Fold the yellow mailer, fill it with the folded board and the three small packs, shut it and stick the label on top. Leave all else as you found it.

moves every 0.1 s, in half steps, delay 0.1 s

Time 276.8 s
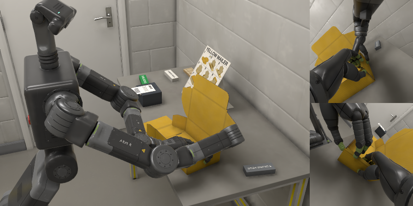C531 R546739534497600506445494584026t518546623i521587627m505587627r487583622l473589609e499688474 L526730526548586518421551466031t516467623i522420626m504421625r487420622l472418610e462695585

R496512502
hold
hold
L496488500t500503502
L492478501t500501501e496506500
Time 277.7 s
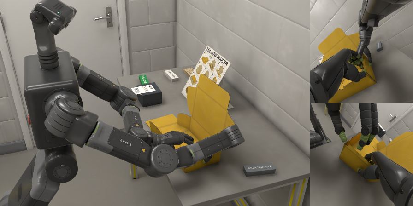C531 R546740534497600506445493584024t520549622i520589626m504587626r487583622l473589609e499688475 L523723528547587516420549465034t516469622i522419626m504420625r487418622l472416610e461696587

Rt495499498 L464462584475502512500t500525502i499486500m500486500r500486500l500488496
Rt495503498r500496500 L466472588475500510500i500492499m500492499r500492500e473508599
R499512494t496509495 L472478587476498506500t500509500i500499499m500498500r500498500l500497499
Rt497513494r500498500 L476484589476496504500i500503499m500502500r500502500
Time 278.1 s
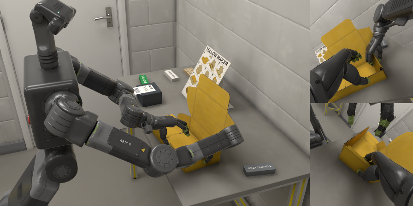C531 R545740535496600506446493584026t517544622i520586626m504584626r487580622l473589609e499689475 L516716543541591500417537459075t515495625i521405626m504406625r487404622l472403606e457698605

R499512494 L478490588476496502500i500503500m500503500r500504500e447506593
L476494591476496502500m500502500l500502501
R500512496 L474494591476496502500l500502501
L473496593476494502500e422492592
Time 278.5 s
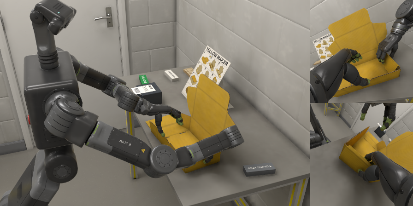C531 R546740535496600507446492584025t517546621i520587626m504585626r487581622l473589609e499689475 L511714560539591486417528451074t515497625i521409625m504409625r487408622l473405607e446699624

L473496593476494502500
L474496591474496500500
R500514496 L478500590472498501500
L481502594470500499500e395458584
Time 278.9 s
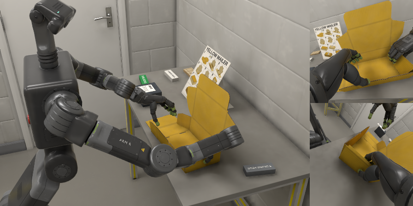C531 R546740535496600507446492584025t517546621i520587626m504585626r487581622l473589609e499688475 L505714578539587471419518445074t515498625i521409625m504409625r487408622l473406608e429697641

L487504600468500497500
L494506605468502497500
L504506604465502495500
L511506597465502495500
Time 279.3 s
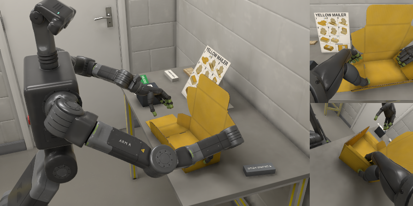C531 R546740535496600507446492584025t517546621i520587626m504585626r487581622l473589609e499689475 L503715598540578452418507443074t515498625i521409625m504409625r487408622l473406608e408687657

L524508582468502497500
L538512567470502497500e489468513
L559524555474502498500
L573534549480502498500
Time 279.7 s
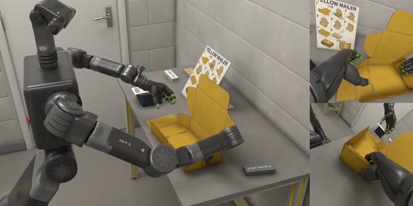C531 R546740535496600507446493584025t517546621i520587626m504585626r487581622l473589609e499689475 L509717613541565435418496444074t515498625i521409625m504409625r487408622l473406608e398678662

L571540527486500499500
L559542504490500499500
L546542474
L536538456
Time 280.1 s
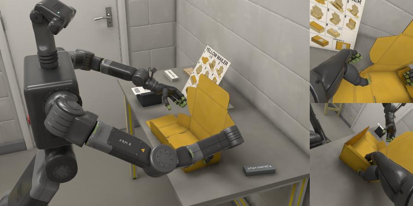C531 R546740535496600507446493584025t517546621i520587626m504585626r487581622l473589609e499689475 L522725617541557429417491445074t515498625i521409625m504409625r487408622l473406608e407680660

L526530455
L515518468
L506508481
hold
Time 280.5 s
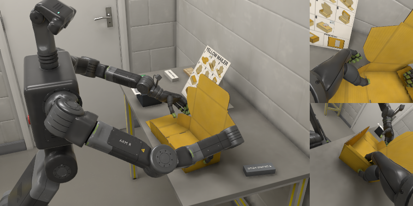C531 R546740535496600507446492584025t517546621i520587626m504585626r487581622l473589609e499689475 L526730610541557429417491445074t515498625i521409625m504409625r487408622l473406608e413687655

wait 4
L502500498
L502502496
hold
hold
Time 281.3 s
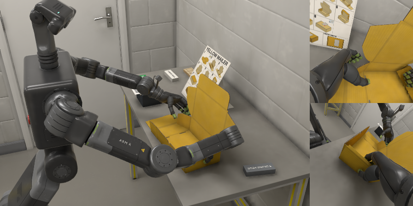C531 R546740535496600507446492584025t517546621i520587626m504585626r487581622l473589609e499689475 L526731609541557429417491445074t515498625i521409625m504409625r487408622l473406608e413688655

L500498500
hold
Lt500502500i500498500
Lt500511499i500488497m500493499r500497499
Lt500524494i500474490m500484496r500487497l499493497
Lt500532485i500472487m500473490r500477493l498482490
Lt502527483i500477486m500474488r500469486l498476483
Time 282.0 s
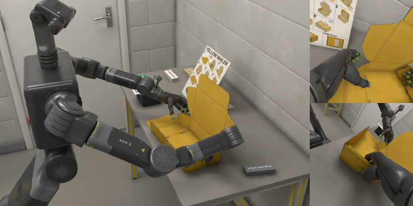C531 R546740535496600507446492584025t517546621i520587626m504585626r487581622l473589609e499689475 L526731609541558429417491445096t515510623i521395622m504401624r487403621l472405607e413689655

Lt500515487i500486490m500478487l498479482
hold
Lr500494495
hold
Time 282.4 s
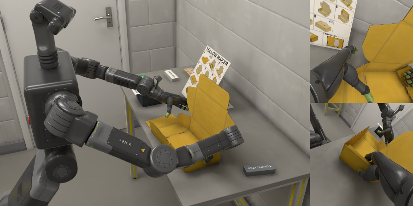C531 R546740535496600507446492584025t517546621i520587626m504585626r487581622l473589609e499689475 L526731609541558429417491445096t515536606i521371607m504371609r487373607l470381590e413689654

L498498502l499496496
L495496507504500502500
L487492513509502505500l499496495
L480488518515504507500
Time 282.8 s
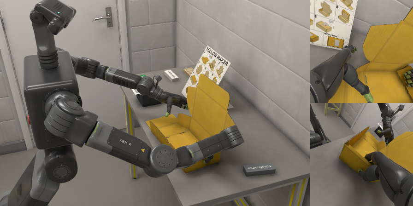C531 R546740535496600507446492584025t517546621i520587626m504585626r487581622l473589609e499689475 L526731610541558430417491445096t515536606i521370607m504369608r487370604l469377586e413688655

L470486521521504508500
L462484518525506510500
L454484504529506511500e482468518
L448488485533502509500
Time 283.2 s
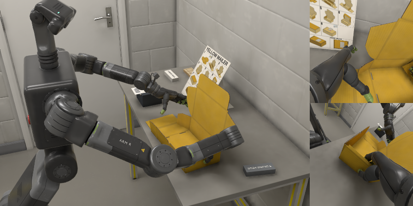C531 R546740535496600507446492584025t517546621i520587626m504585626r487581622l473589609e499689475 L520729614535569437416494446096t515536606i521370607m504369608r487370604l469375583e410683658

L441492467535498505500
L436494460534496503500
L444494459532496503500
L458498462530496503500
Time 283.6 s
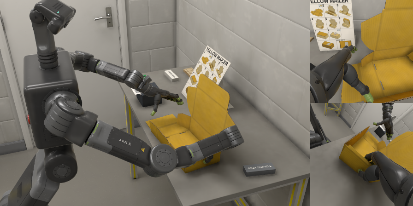C531 R546740535496600507446493584025t517546621i520587626m504585626r487581622l473589609e499689475 L508727610532583455416502445096t515536606i521370607m504369608r487370604l469375583e405682660

R500514496 L477512468522496504500
L492530475514498503500e517524484
L498538484508498501500
L501532492
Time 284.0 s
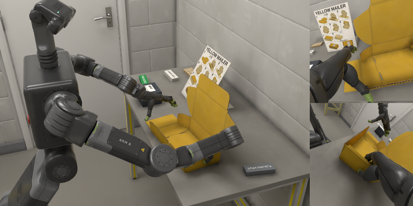C531 R546740535496600507446493584025t517546621i520587626m504585626r487581622l473589609e499689475 L502730605532590470418510444096t515536606i521370607m504369608r487370604l469375583e407686657

L502518496
L502508498
hold
hold
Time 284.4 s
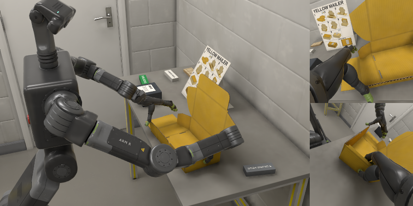C531 R546740535496600507446492584025t517546621i520587626m504585626r487581622l473589609e499688475 L502734604532590472418511444096t515536606i521370607m504369608r487370604l469375583e408689655

hold
L504498502
L508498503
L517498506
L523498508500502502500
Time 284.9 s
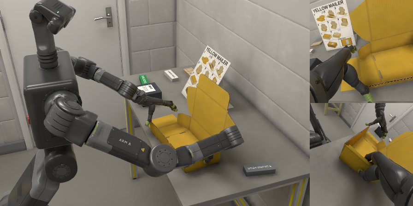C531 R546740535496600507446492584025t517546621i520587626m504585626r487581622l473589609e499688475 L503734604532590472418511443096t515537606i521370607m504369608r487370604l469375583e408689655

L527500509
L527500507
L523502506500502502500
L518502502498506504500
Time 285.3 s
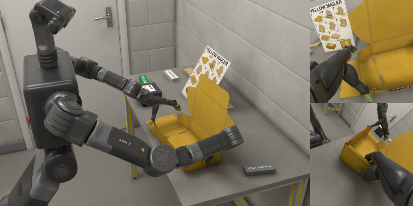C531 R546740535496600507446493584025t516546621i520587626m504585626r487581622l473589609e499688475 L508734606531591471418510444096t515537606i521370607m504369608r487370604l469375583e411688655

L515508493495512511500
L514510481491518515500
L513506473493516511500t500499501
L511502471498510504500e526498494
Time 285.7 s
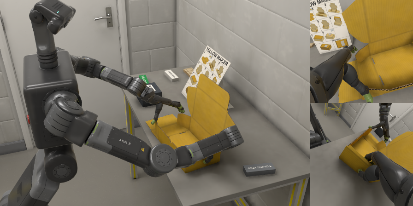C531 R546740535496600507446493584025t516546621i520587626m504585626r487581622l473589609e499688475 L510736605522591466413503451096t514537606i521370607m504369608r487370604l469375583e415687655

L509502473
L508502477500502500500t504500500
L506500481
L505500487
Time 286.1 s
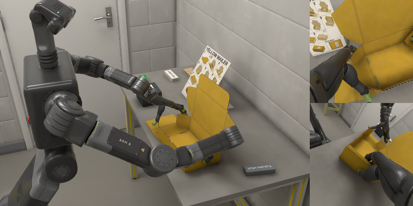C531 R546740535496600507446493584025t516546621i520587626m504585626r487581622l473589609e499689475 L512736600518591464410500456096t514536606i521370606m504369608r487370604l469375583e419687654

Li501501501
hold
L502500496
Li501501501
Lt503499501
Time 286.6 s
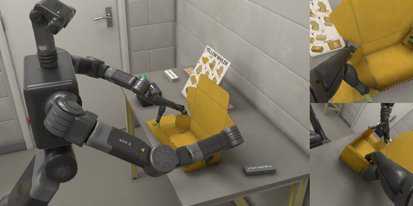C531 R546740535496600507446493584025t516546621i520587626m504585626r487581622l473589609e499689475 L513736599518591463410500456096t515537606i521370607m504369608r487370604l469375583e419687653

Rt502513495i500505500m500507500r500508500 Li501501501
Ri500507500m500510500r500512500
Rt502513495i500507499m500511499r500513499
Ri500501500m500505500r500506499 Lt501499501
Ri500493500m500497500r500497500
